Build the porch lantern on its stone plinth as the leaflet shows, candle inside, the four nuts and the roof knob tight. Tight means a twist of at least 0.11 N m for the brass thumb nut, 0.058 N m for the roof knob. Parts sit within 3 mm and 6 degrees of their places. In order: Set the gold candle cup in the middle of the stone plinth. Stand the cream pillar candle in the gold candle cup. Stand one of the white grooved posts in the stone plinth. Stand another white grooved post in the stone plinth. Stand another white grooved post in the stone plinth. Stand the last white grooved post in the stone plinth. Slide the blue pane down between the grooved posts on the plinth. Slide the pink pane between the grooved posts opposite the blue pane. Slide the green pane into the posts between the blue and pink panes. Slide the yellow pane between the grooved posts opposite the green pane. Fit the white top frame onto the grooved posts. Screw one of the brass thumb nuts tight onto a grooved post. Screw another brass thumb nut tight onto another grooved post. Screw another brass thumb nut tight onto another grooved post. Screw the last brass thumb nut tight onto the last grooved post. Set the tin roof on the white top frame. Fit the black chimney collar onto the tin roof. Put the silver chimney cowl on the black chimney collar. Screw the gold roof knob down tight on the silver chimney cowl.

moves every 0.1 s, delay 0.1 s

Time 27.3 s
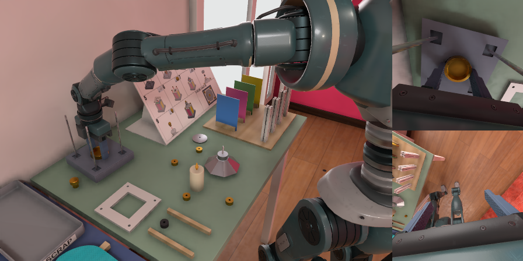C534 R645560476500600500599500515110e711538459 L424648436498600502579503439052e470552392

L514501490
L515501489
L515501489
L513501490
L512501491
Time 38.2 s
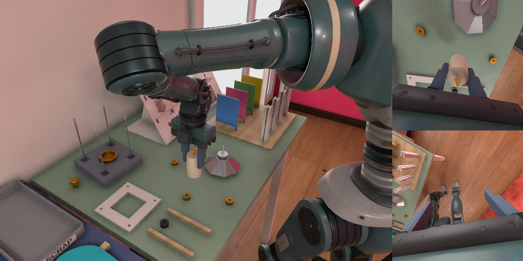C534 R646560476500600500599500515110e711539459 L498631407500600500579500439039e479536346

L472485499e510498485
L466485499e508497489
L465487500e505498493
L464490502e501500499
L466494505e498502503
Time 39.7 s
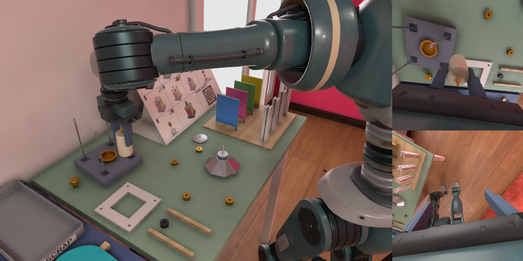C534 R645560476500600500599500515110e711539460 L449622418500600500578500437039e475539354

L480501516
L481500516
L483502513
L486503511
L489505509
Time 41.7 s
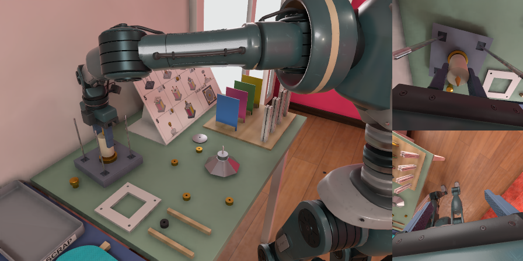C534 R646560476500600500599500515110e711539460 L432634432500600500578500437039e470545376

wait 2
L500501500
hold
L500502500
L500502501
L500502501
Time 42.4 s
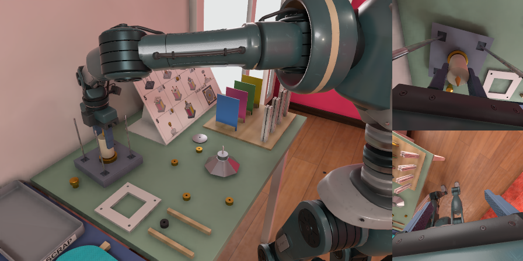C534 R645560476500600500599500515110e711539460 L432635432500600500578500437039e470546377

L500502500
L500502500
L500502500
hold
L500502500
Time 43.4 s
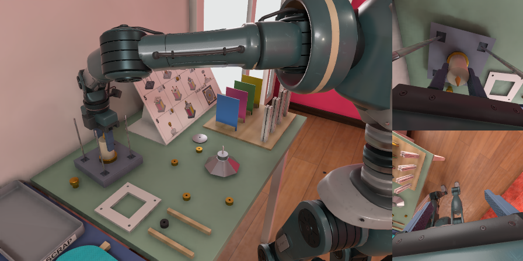C534 R645560476500600500599500515110e711539460 L432637432500600500578500437039e470546378

L500503500
hold
L500502500
hold
hold
hold
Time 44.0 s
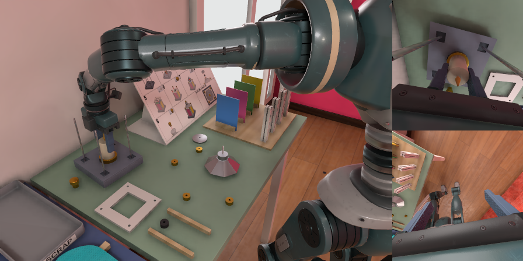C534 R646560476500600500599500515110e711539460 L432638432500600500578500437039e470546378

hold
L500501500
hold
hold
L499502499
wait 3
L499502499
hold
hold
L499502499500500500517
hold
hold
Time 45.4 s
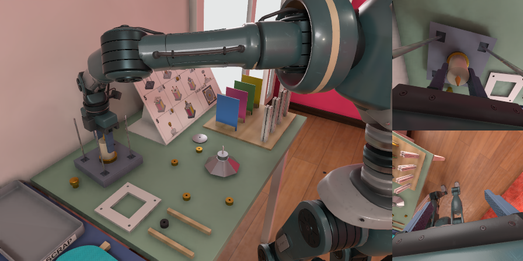C534 R646560476500600500599500515110e711539460 L432639431500600500578500437045e470547378

hold
hold
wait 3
L500499500
L500497500
L500494500
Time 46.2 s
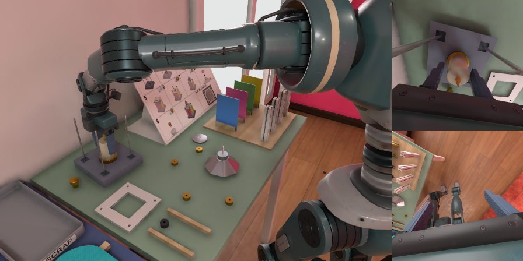C534 R646560476500600500599500515110e711539460 L432638432500600500578500437056e470547378

L500492500
L499490500
L499488500
L501486500
L502485500
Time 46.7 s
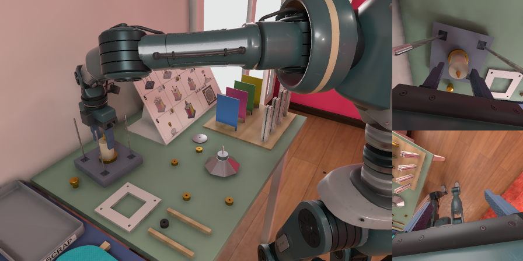C534 R645560476500600500599500515110e711539460 L432633432500600500578500437056e470545376

L501483500
L501481500
L501477501
L501476500
L501479500
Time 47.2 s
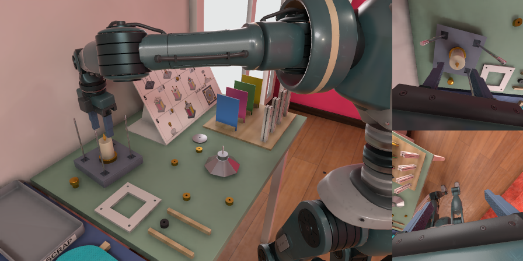C534 R645560476500600500599500515110e711539460 L432622432500600500578500437056e470544372

L501485500
L501493500
hold
hold
L500493499
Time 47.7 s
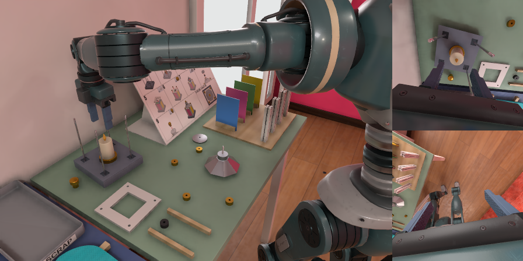C534 R646560476500600500599500515110e711539460 L433616432500600500578500437056e471543370

L501485498
L505480497
L510479496
Re500500501 L518481496e504500485
L526485497e504501484
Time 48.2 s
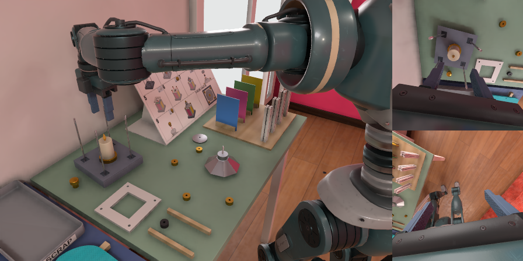C534 R646560476500600500599500515110e711539460 L436607430500600500578500437056e472541366

L535488499e504500485
L542489500
L548491502
L549493504
L547496506
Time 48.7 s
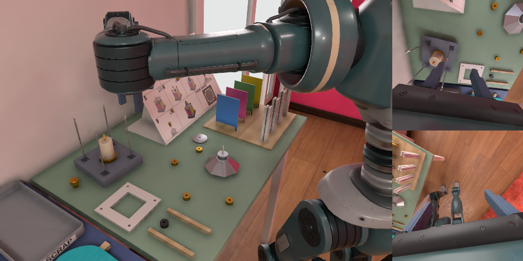C534 R646560476500600500599500515110e711539460 L458601430499600500578501437056e474541357

L543499506
L543501509
L544502512500499499503
L545502515500498499500
L545501516500498500494
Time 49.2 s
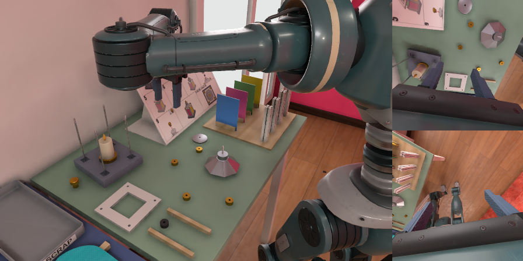C534 R646560476500600500599500515110e711539460 L483601435500600500578500438059e473541360

L546500516500498500500
L547500516500498499495
L546500518500498499500
L544500519500497500500
L543501518500497500500e500503548
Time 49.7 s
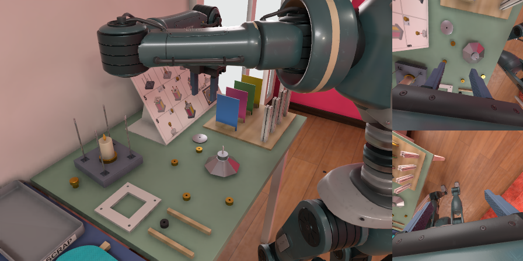C534 R645560476500600500599500515110e711539460 L509601445500600500581500441053e470543378

L541501517500498499500e503500546
L540501516500498499503e506501545
L538502515500498500497
L536502515
L533502513500499499500
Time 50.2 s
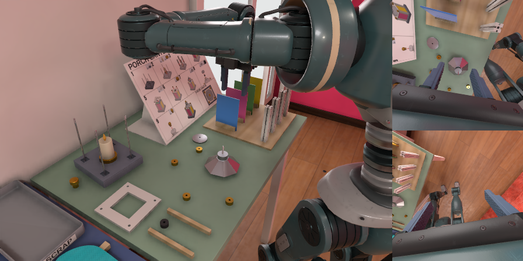C534 R645560476500600500599500515110e711539460 L531602454499600500583500445056e472545404

L528503510
L525504509
L523505508500500500504
L522506507e513501523
L520508506
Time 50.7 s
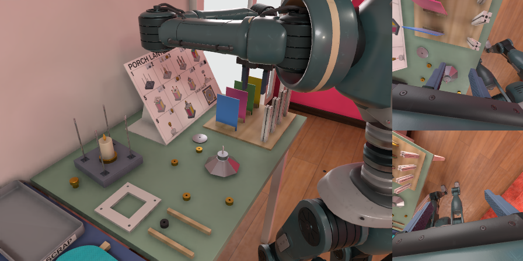C534 R646560476500600500599500515110e711539460 L546604459500600499584500445050e479547422

L519510506
L517512505
L517513505
L515514504
L512514503
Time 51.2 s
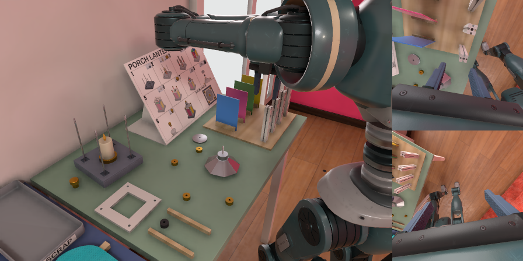C534 R646560476500600500599500515110e711539460 L556610462500600499584500445050e487550432

L509512502
L506507502
L503503501
hold
hold
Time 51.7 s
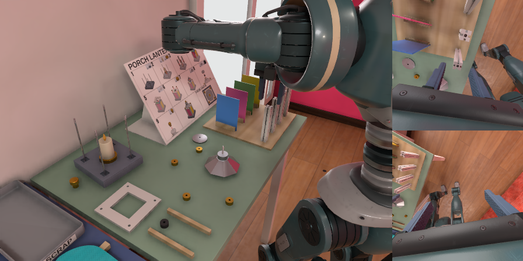C534 R646560476500600500599500515110e711539460 L560615463500600499584500445050e490553435

hold
L500503500
L500506500
L499509499
L499511499
L500511499
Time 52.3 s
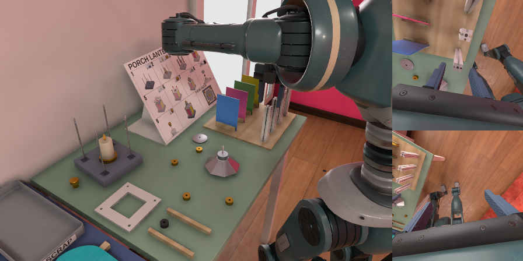C534 R646560476500600500599500515110e711539460 L559618463500600499584500445050e490554435

L500510499
L500509500
L500508500
L500507500
L500507500500500500496
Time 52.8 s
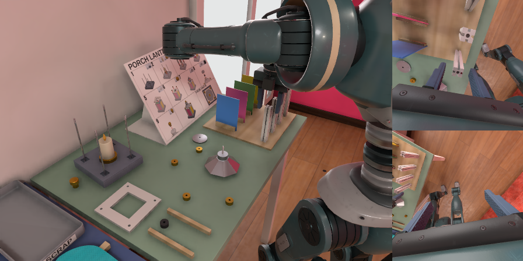C534 R646560476500600500599500515110e711539460 L559623463500600499584500445050e490557435

L500508500
L500508500501500500493
L500507500
L500506500500500500495
L500505500
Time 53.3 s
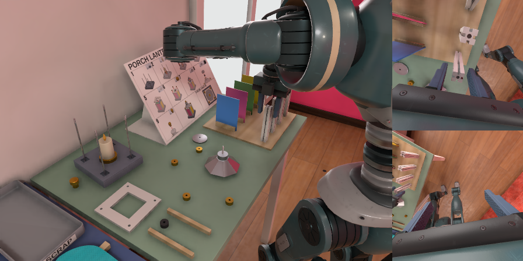C534 R646560476500600500599500515110e711539460 L559627463500600500584500445039e491559434

L500505500
hold
L500502500
hold
L500500500500500500503
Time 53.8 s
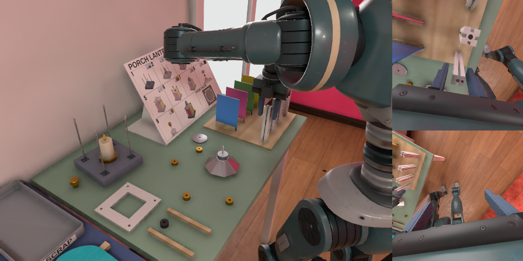C534 R646560476500600500599500515110e711539460 L559629463500600500584500445038e491560434

hold
L500500500500500500495
L500500500
hold
hold
L500500500500500500473
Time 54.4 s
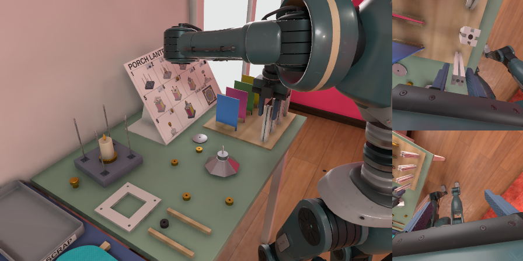C534 R646560476500600500599500515110e711539460 L559629463500600500584500445036e491560434

hold
hold
hold
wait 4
L500499500
L500498500
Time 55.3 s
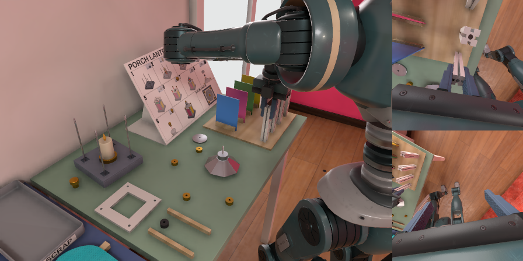C534 R646560476500600500599500515110e711539460 L559629463500600500584500445019e491560434

L500497500
L500496500
L501496500
L501496500
L500495500
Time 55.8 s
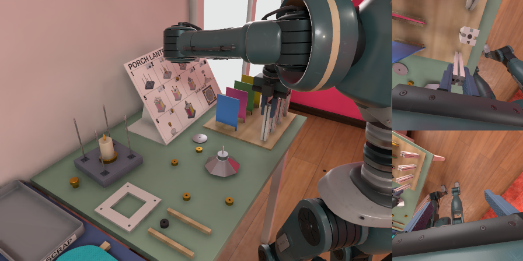C534 R646560476500600500599500515110e711539460 L559627463500600500584500445019e491560434

L499494500e499494501
L499495500
L499495500
L500493500
L500492500
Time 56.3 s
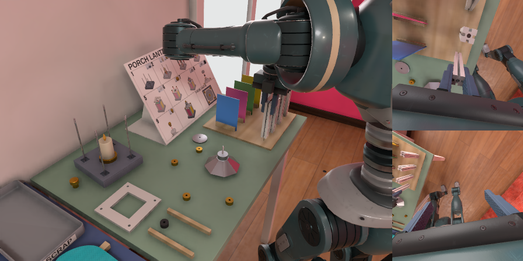C534 R646560476500600500599500515110e711539460 L559625463500600500584500445019e490557435

L501492500
L500492500
L500492500
L500492500
L500492500
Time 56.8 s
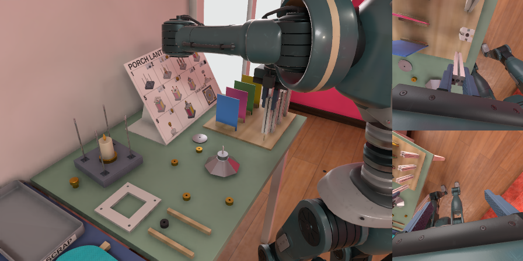C534 R646560476500600500599500515110e711539460 L559620463500600500584500445019e490556435

L500491500
L500490500
L500490500
L500492500
L500495500
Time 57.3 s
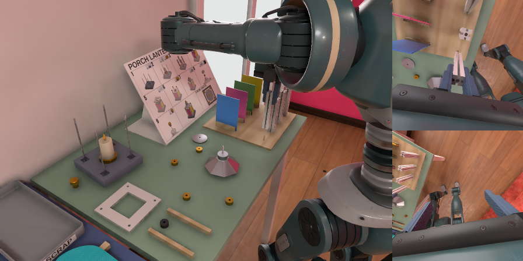C534 R646560476500600500599500515110e711539460 L559615463500600500584500445019e490553435

hold
L500499500
hold
hold
L497490498
L494480496
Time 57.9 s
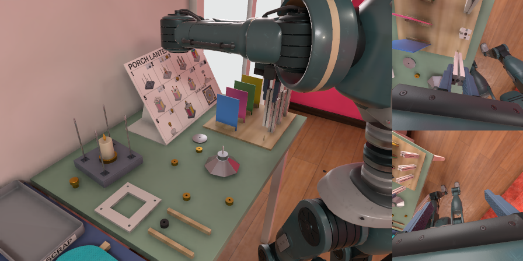C534 R646560476500600500599500515110e711539460 L559613462500600500584500445019e490553435

L490471494
L486466493
L484466492
L483469491
L480476490
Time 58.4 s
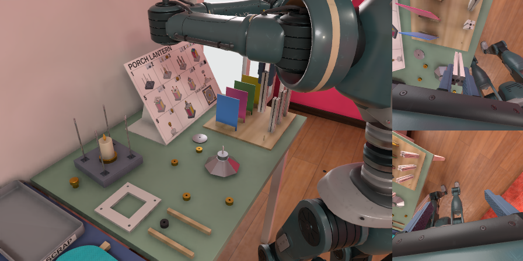C534 R646560476500600500599500515110e711539460 L552596459500600500584500445019e484545429

L476481489
L473484487
L471485486500501500500
L465487486500502500500
L461488487499503500500
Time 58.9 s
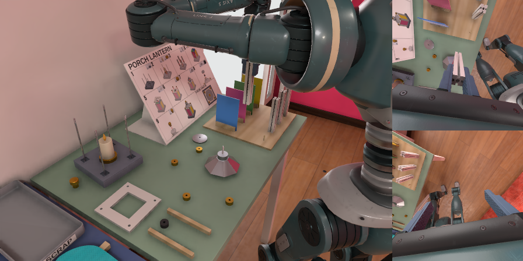C534 R646560476500600500599500515110e711539460 L537586452500600501583500444019e475541414

L459488486499503501500
L458487486500502501500
L456488485500503500500
L455490484500503500500
L454492484499502501500
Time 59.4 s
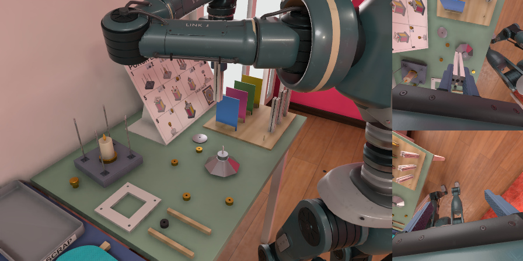C534 R646560476500600500599500515110e711539460 L514579444501600500580500440019e469541387

L454493486499502501500
L455494488500502500500
L456496489e505504473
Re500498500 L458498490500501501500e503506479
L460499491
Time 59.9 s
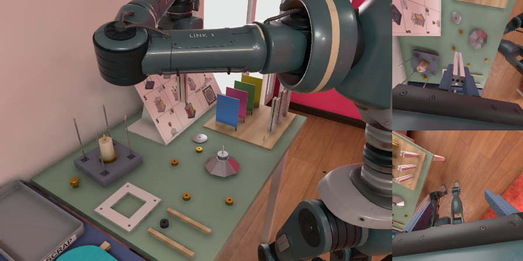C534 R646561476500600500599500515110e711540460 L489576436501600500578499437019e471542367

L459500492
L458502492
L459501492
L458499493
L458499493
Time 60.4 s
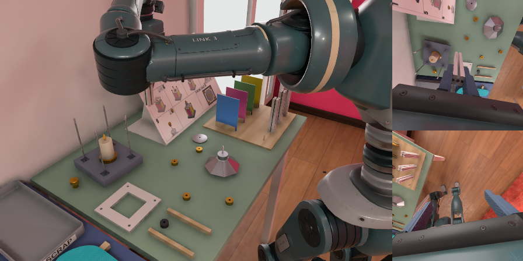C534 R645560476500600500599500515110e711539459 L466576432500600500578500437019e473542360

L457501494
Re501500500 L459502495e498502506
L461501496
L462501497
L464501497
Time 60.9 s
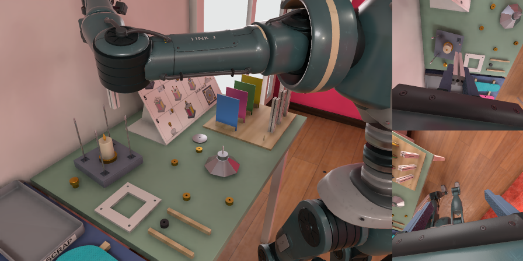C534 R645560476500600500599500515110e711539459 L443577429501600500578499437019e472542362

L467500498
L469499499
L473499501
L477500503
L479502505
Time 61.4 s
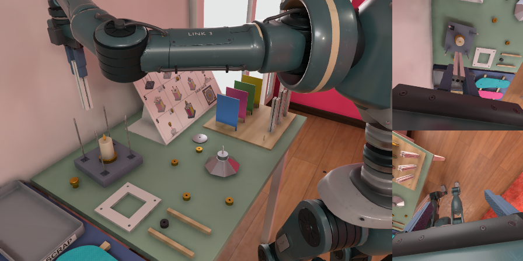C534 R645560476500600500599500515110e711539459 L426577428500600500578499437019e471541370

L481504505
L483505505
L484506504
L488507503
L493507502
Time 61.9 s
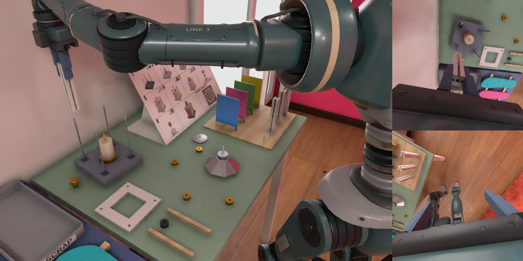C534 R645560476500600500599500515110e711539459 L416579430500600500578500437019e469541380

L497506501
L499506500
L499506499
L500505499
L500503500
